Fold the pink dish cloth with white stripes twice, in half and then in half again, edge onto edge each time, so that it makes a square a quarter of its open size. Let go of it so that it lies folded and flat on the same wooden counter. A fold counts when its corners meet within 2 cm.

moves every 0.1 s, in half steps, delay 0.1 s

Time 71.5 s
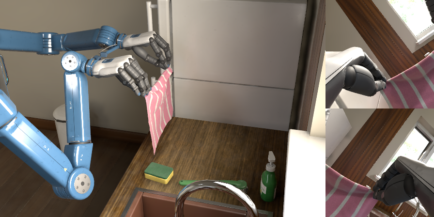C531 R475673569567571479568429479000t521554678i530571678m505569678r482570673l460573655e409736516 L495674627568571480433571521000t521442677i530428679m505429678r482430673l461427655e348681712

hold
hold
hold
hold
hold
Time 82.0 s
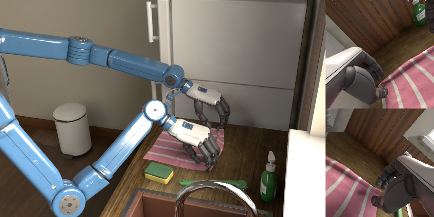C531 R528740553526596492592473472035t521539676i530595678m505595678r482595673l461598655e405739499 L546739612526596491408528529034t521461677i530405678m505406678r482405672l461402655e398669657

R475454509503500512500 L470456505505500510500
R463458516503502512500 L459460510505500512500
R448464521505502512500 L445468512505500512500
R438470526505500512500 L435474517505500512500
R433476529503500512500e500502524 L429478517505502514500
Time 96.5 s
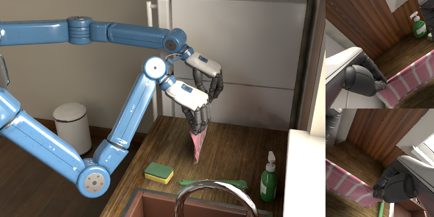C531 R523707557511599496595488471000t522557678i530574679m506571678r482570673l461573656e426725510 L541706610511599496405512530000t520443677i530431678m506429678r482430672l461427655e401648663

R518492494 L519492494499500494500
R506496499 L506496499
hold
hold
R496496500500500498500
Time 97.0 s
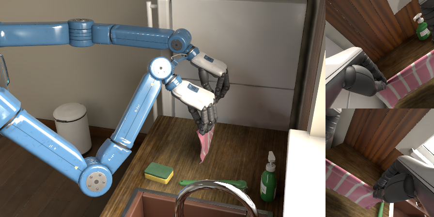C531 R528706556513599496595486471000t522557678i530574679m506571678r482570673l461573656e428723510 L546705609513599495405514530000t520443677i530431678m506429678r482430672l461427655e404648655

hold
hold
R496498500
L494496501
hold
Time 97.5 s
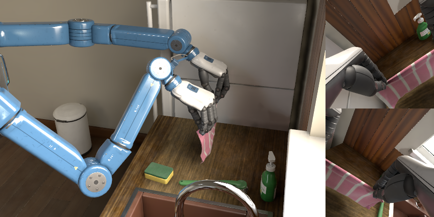C531 R528706556514599496595486471000t522557678i530574679m506571678r482570673l461573656e428724510 L546705608513599496405514530000t520443677i530431678m506429678r482430672l461427655e404648655

hold
hold
hold
hold
hold
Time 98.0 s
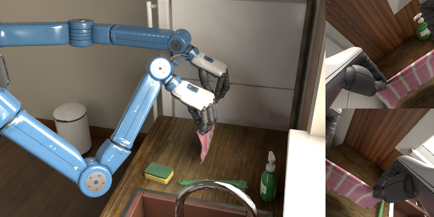C531 R528706556513599496595486471000t522557678i530574679m506571678r482570673l461573656e428724510 L546705608513599496405514529000t520443677i530431678m506429678r482430672l461427655e404648655

hold
hold
hold
hold
hold
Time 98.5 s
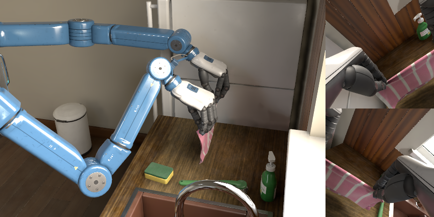C531 R528706556513599496595486471000t522557678i530574679m506571678r482570673l461573656e428724510 L546705608513599495405514529000t520443677i530431678m506429678r482430672l461427655e404648655

hold
hold
hold
hold
hold
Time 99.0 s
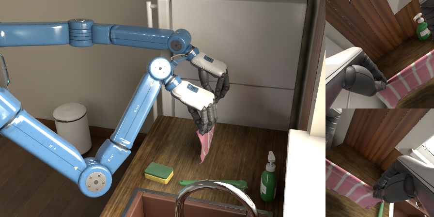C531 R528706556513599496595486471000t522557678i530574679m506571678r482570673l461573656e428724510 L546705608513599495405514529000t520443677i530431678m506429678r482430672l461427655e404648655

R496504500 L494504501
R496514498 L492512501e506504483
R494528497 L490528499
R488540497 L484536500502498498500
R474546503e469524487 L470546503502498500500
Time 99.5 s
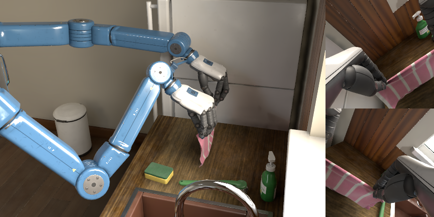C531 R527712555513599496595486471000t522557678i530574679m506571678r482570673l461573656e425727508 L545712608514599496405514529000t520443677i530431678m506429678r482430672l461427655e403650656

R461548508500502502500e465526489 L459544508500500502500
R449542513e463526496 L445542516500500504500
R442534520500500504500 L438538518501500506500
R438530520501500506500 L434530521501500506500
R436530521501500506500 L434528521501500506500
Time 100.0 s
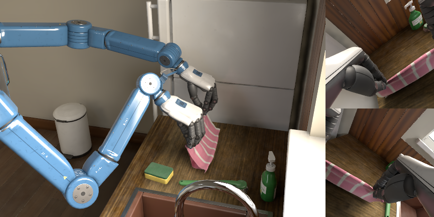C531 R514724559511599497595488470000t522557678i530574679m506571678r482570673l461573656e414734506 L532723612511599498405512529000t520443677i530431678m506429678r482430672l461427655e396655671

R436530521501500506500 L434528521501502506500
R438530520501500506500 L436532519501502508500
R440532518501500506500 L436532519e476512537
R440534518501500506500 L436532521501500506500
R438532520501500506500 L436530521501500508500m500504498
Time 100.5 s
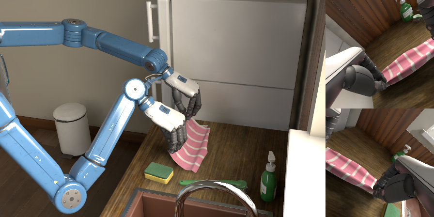C531 R497733564507600498595493470000t522557678i530574679m506571678r482570673l461573656e402741507 L515732617508600499405508529000t520443677i530431678m506429678r482430672l461427655e387658685

R438532520501500506500 L436532521501500508500
R440532520503500506500e466514499 L438534520501500508500
R442532518503500506500e466514499 L440532518503502508500
R447526515501500506500 L445526516503502508500
R455520515 L453520515501500506500
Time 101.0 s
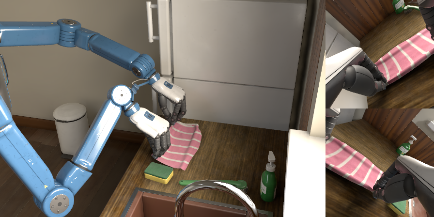C531 R481742569503600500595497470000t522557678i530574679m506571678r482570673l461573656e390745507 L499741622503600500404503529000t520443677i530431678m506429678r482430672l461427655e379662695

R467512511500498504500 L467514511
R481506506 L479508506500500504500
R490502503500500502500
hold
hold
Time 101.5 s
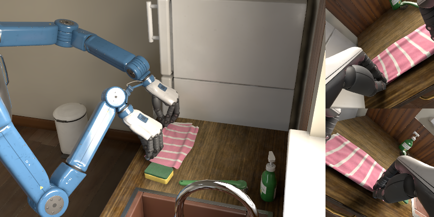C531 R477744571501600500595499470000t522557678i530574679m506571678r482570673l461573656e387746507 L494743623501600500404501529000t520443677i530431678m506429678r482430672l461427655e376663697

hold
hold
L496498500t503484495m500503498
Lt502490496i500496501m500499499r500495501l500496501e506496495
Lt502502499i500491501m500491500r500491500l499490501
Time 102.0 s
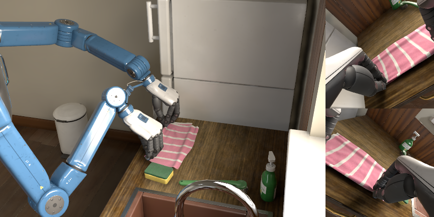C531 R477744571501600500595499470000t522557678i530574679m506571678r482570673l461573656e387746507 L494743623500600500404500529000t520443677i530430678m505428678r482429673l461426655e376662697

Lt501511500i501484501m500488500r500484501l500487500
Lt501513500i500486499m500487500r500487500l500492499
Lt500509500l501492500
hold
hold
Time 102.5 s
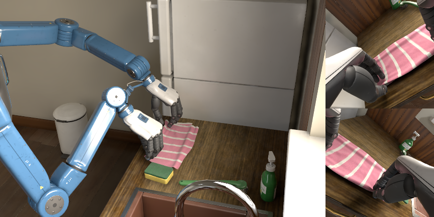C531 R477744571501600500595499470000t522557678i530574679m506571678r482570673l461573656e387746507 L494743623500600500404500529020t521454676i530414678m506413678r482413673l461411655e376662697

Lt500501500i500498500m500499500r500498500l500497500
L498492500t500505500i500495500m500496500r500495500l500495500
L498484500502498500500t500508500i500492500m500492500r500492500l500492500
L496474500504494500500t500510500i500490500m500490500r500490500l500490500
L496466498504490500500
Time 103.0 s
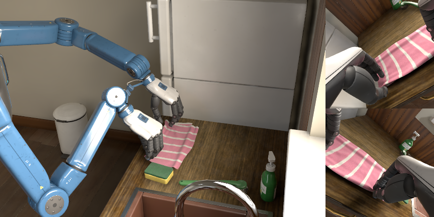C531 R477744571501600500595499470000t522557678i530574679m506571678r482570673l461573656e387746507 L494740624500600502404500527036t521462676i530405678m505405678r482404673l461401656e377661697

L498466498506486499500
L498472498508484499500
L502486498510480499500
L508496499512476499500
L514500499512474501500e532494463
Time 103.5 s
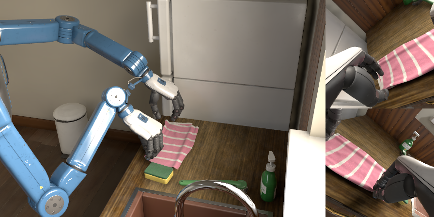C531 R477744571501600500595499470000t522557678i530574679m506571678r482570673l461573656e387746507 L495735624501600508400500510043t521466676i530401678m506401678r482401673l461398655e380658694

L518498500512474501500e538490456
L524498502514474501500
L531500505514474501500
L537504506514474501500
L541504508514476499500
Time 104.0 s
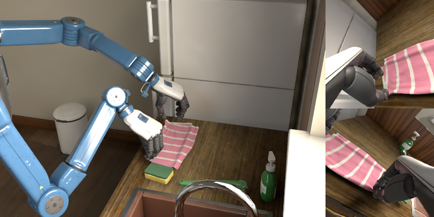C531 R477744571501600500595499470000t522557678i530574679m506571678r482570673l461573656e387746507 L503736625496598518401499484043t521466676i530401678m506401678r482400673l461398655e390657682

L537504506512478499500
L531502507510482499500
L522502504508488497500
L512500503506492497500
L504500502
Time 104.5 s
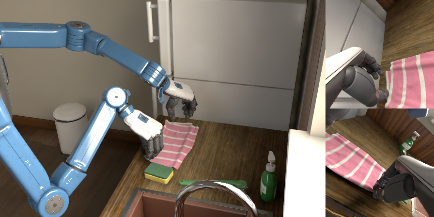C531 R477744571501600500595499470000t522557678i530574679m506571678r482570673l461573656e387746507 L510737627492597524405500470043t521466676i530401678m505401678r482400673l461398655e396658670

hold
hold
hold
L496500502t501504500i500496500m500496500r500496500l500496500
L498506504t501506500i500494500m500494500r500494500l500494500
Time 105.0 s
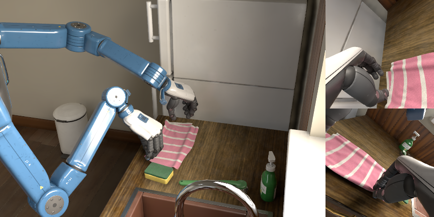C531 R477744571501600500595499470000t522557678i530574679m506571678r482570673l461573656e387746507 L511737627493597525405501469045t521466676i530400678m505400678r482400673l461397655e396658670

L499512506500502500500
L499518506
L499522506500502500500
L498524502
L498522500
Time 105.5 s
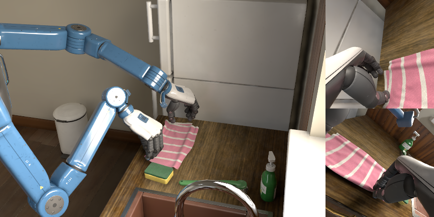C531 R477744571501600500595499470000t522557678i530574679m506571678r482570673l461573656e387746507 L511743628492596525404500471055t522471676i530395678m505395678r482395673l461392655e396661669

L496520500
L496514500
hold
L496508502
L496506502498500502500i501499501
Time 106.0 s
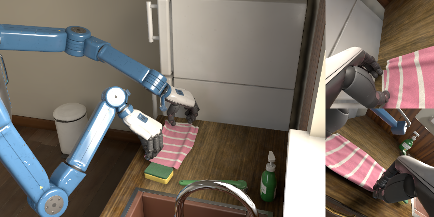C531 R476744571501600500595499470000t522557678i530574679m506571678r482570673l461573656e387746507 L511745628494597526404502471054t522471676i529396677m505395678r482395673l461392655e395663668

hold
hold
hold
Li501497501
hold
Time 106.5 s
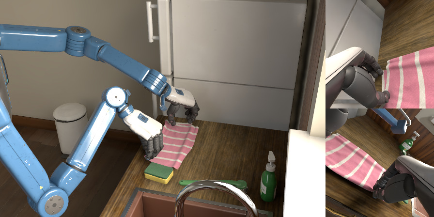C531 R477744571501600500595499470000t522557678i530574679m506571678r482570673l461573656e387746507 L511745628494597525404502471054t522472676i529397678m505395678r482395673l461392655e395663669

hold
L494506501500502502500t500502500i501494501m500498500r500498500l500498500
L490506503500506500500
L488506503500510500500t500503500i501491501m500497500r500497500l500497500
L490506503500510502500t500503500i501491500l500497500
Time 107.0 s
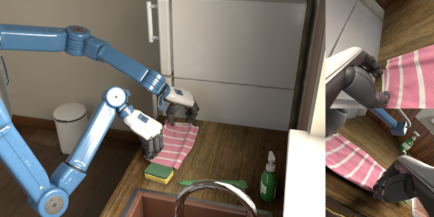C531 R477744571501600500595499470000t522557678i530574679m506571678r482570673l461573656e387746507 L511745629497597526403503475058t522473676i530394678m505393678r482392673l461390655e394663671

L490506503498510502500t500503500i501491500m500498500r500498500
L490506503498510502500t500505500i501490500m500497500r500497500l500497500
L490506505500508504500
L490506505500508502500t500508501i501492500m500496500r500496500l500496500
L492506505498506502500
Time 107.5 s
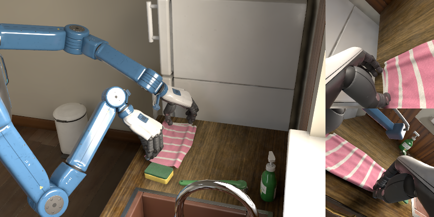C531 R477744570501600500595499470000t522557678i530574679m506571678r482570673l461573656e387746507 L509745629498597526402503483070t521478676i530386678m505389678r482388673l461385656e392663675

hold
hold
Li501499501
Lt500502500i500500501
hold
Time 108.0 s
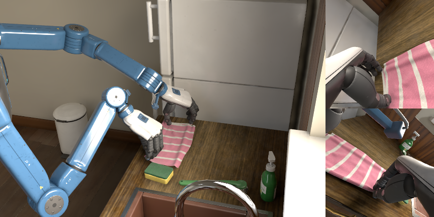C531 R477744571501600500595499470000t522557678i530574679m506571678r482570673l461573656e387746507 L509745629498597525401502484075t521481677i530383678m505387678r482387673l461383656e392663676

Lt500496500m500501500r500503500l500501499
Lt501491500i500503500m500502500r500504500l500504499
Lt501487499i500506500m500503500
Lt501488498i500507499m500503499l500503500
Lm500503500r500503500l500503500
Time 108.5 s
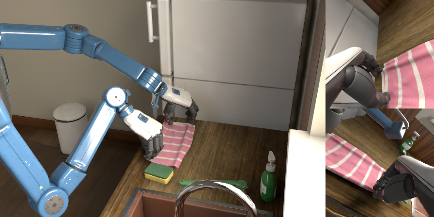C531 R477744571501600500595499470000t522557678i530574679m506571678r482570673l461573656e387746507 L510745629499597525401503484062t522470676i530385678m505390678r482390673l461387655e392663676

Lt500499500m500503500r500504500l500504500
Lt500503501r500504500l500504500
Lr500503500
Lm500501500l500502500
Lr500502500
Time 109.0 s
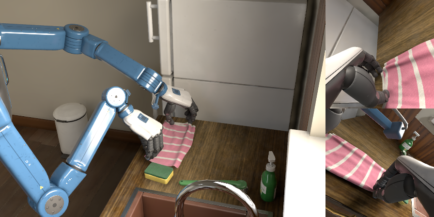C531 R477744571501600500595499470000t522557678i530574679m506571678r482570673l461573656e387746507 L510745629499597525401503484058t522469676i530387678m505393678r482395673l461392655e392663676

Lt500503500l500501500
hold
hold
hold
hold
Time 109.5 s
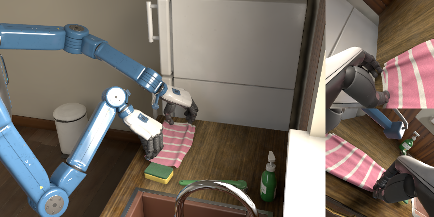C531 R477744571501600500595499470000t522557678i530574679m506571678r482570673l461573656e387746507 L510745629499597525401503484060t522471676i530387678m505393677r482397673l461393655e392663676

L492506503500502502500t500502501
L490506503500506502500t500503501m500499501r500499500l500499500
L488506503500506502500t500507501i500500501m500496501r500493500l500494501
L488506505500506502500t499506500i500502500m500498500l500494500
L490506505500506502500t500509500i500499500m500495499r500492500l500492500
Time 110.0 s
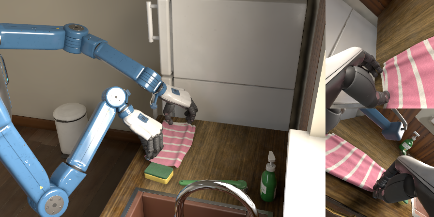C531 R477744571501600500595499470000t522557678i530574679m506571678r482570673l461573656e387746507 L509745629500597526401503488065t521475677i530387678m505391678r482391673l461388655e391662677

L491506507500506502500t500504500i500503500m500499500r500498500l500498500
L490506505500506502500t500507500i500499500m500496500r500496500l500496500
L490506505500504502500t500505500i500501500m500498500r500498500l500499500
L488506505500504502500t500509500i500498500m500495500r500495500l500495500
L488504505500504502500t500505500i501500500m500498500r500498500l500498500
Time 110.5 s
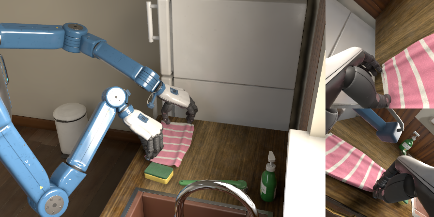C531 R477744571501600500595499470000t522557678i530574679m506571678r482570673l461573656e387746507 L508745630501597526400503493076t521482676i529384678m505386678r482385673l460382655e389662680

L490496505t501508500i501497500m500496500r500496500l501496500
L494488505t501505500i501499500m500498500l501498500
L496474500500500502500i500495500m500495500r500495500l500495500
L495464494t500503500i500493500m500493500r500493500l500494500
L495464492m500493500r500493500l501498500
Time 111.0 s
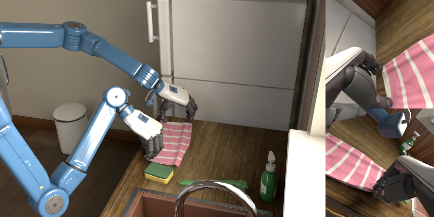C531 R477744571501600500595499470000t522557678i530574679m506571678r482570673l461573656e387746507 L507741630500597526400502494090t522490676i530378678m505379678r482378673l461374655e389660681

L493470493l501499500
L496482496i499499500l500498500
hold
hold
L496498500
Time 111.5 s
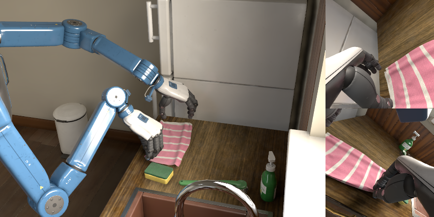C531 R477744571501600500595499470000t522557678i530574679m506571678r482570673l461573656e387746507 L507737629500597526400502494095t522492676i529375678m505375678r482374673l461373655e389659681

Rt501518494i499488496 L496496500t500497500i500502500m500502500r501501500l500499500
Rt501512496i499494498m500501499r500504500l500504500 L492490501498502500500t500494500i500506500m500505500r501504500l500503500e502492502
R494498501t500499498i499505500m500510500r500509500l499510500 L486482501498504500500t500494500
R486498503t500490498i499512500m500512500r500512500l500513500 L476470504496508500500t500495500i500505500m500505500r500504500l499504500
R477498508t500490498i500514499m500513500r500509500l500508499 L464460506492510503500i500502500m500501500r500505500l499503500
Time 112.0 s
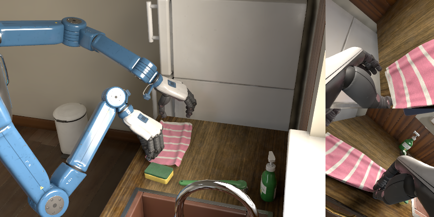C531 R476744571501600500595499470003t521554677i529577680m506579678r482579672l460583655e386747507 L504734629501597525400501498083t522486676i529381678m505380678r483378673l461377655e388656685

R467498511t500491499i500512498m500508500r500509500l501508500 L453452511490512503500t500493500i500503500m500502500
R461498512t500496500i500505499 L443448512488516503500t499500500i500501500m501500500r500502500
R457498514t500499501 L437448514488514503500m500502500
R453494515500498500500t500498501i500501500m500502500r500503500l500503500 L435452515488512503500t500503500e453476557
R461474510500488502500t500495500i500505500m500505500r500506500l500506500 L433456515488512505500m500501500
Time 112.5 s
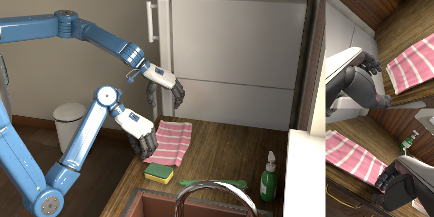C531 R466744574501600500596499470022t521545677i529588678m506588678r482588672l461591655e381748508 L490721631503599516401501510080t521484676i529383678m505382678r483382673l461380655e376651701

R475450507500478502500t500494500i500506500m500506500r500507500l500507500e528492499 L429458517488514505500
R487448507498472502500m500505500e538488496 L427460517488514505500
R493462511498468502500e536488494 L424464520488512505500
R504472518500464504500e533490493 L422468522488512505500
R514474523502462502500e548484481 L420472522488512505500
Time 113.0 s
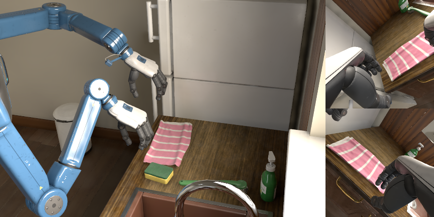C531 R462734577500600499600500497034t521539677i530594678m506594678r482595672l461598655e388746506 L470712635503600506403501523080t521484676i529383678m506383678r483382673l461380655e358647716

R525476528502462500500e556480480 L426478522490510505500
R531480531502462500500e551480491 L437484516492508505500
R538482534502462502500e553476491 L457490510494506505500
R542482536504462500500e559472486 L473494507496504504500
R544486538504464500500e554474493
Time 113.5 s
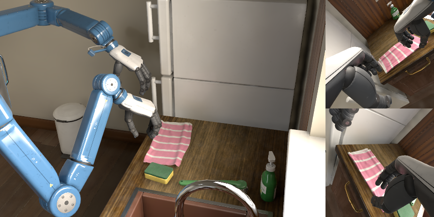C531 R471729587500600499594501533034t521539677i530594678m506594678r482595672l461598655e403740501 L456708639501600500404501530080t521484676i529383678m506383678r483382673l461380655e345645724

R544488538504464500500 L496498498
R540490538504462500500
R538492536504462500500
R536494537504466500500
R532496537504470500500
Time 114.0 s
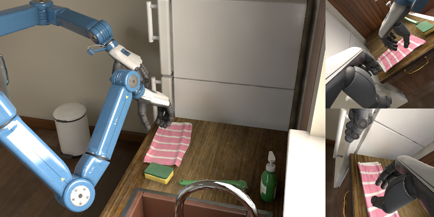C531 R482727597499600498577502563034t521539677i530594678m506594678r482595672l461598655e415733503 L456708639500600500404500530080t522484676i529383678m506383678r483382673l461380655e345645724

R530498539504470500500
R532498541506470497500
R534498541504470498500
R532498539504470500500
R532498541504470500500
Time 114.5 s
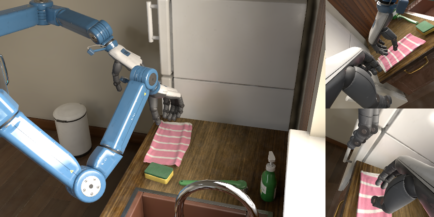C531 R490728609499600498556502583034t521539677i530594678m506594678r482595672l461598655e424727507 L456708639500600500405500530080t522484676i529383678m506383678r483382673l461380655e345645724

R532500543504470500500
R533502545504470500500
R533502545504470500500
R530502543504472498500
R528502541504474498500
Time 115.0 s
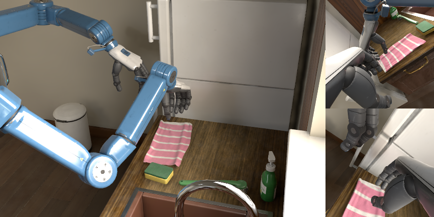C531 R499729621499600499530501596034t521539677i530594678m506594678r482595672l461598655e434718515 L456708639500600500405500530080t521484676i529383678m506383678r483382673l461380655e345645724

R521502530502480498500
R512500519502488500500
R503500508
hold
hold
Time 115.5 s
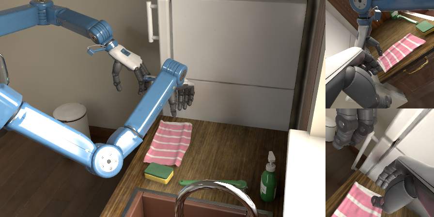C531 R502730626499600499519501598034t521539677i530594678m506594678r482595672l461598655e437715519 L456708639500600500405500530080t521484676i529383678m506383678r483382673l461380655e345645724

R500498498502500498500
hold
hold
L500500498
hold
